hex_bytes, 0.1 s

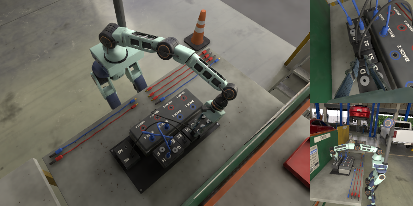R 201 1012 407, -47 81 -35, -61 0 79, 21. Base. Camera 1161, -1 87 50, 100 1 0

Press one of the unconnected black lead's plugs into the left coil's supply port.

800800800800800800ED7800800800
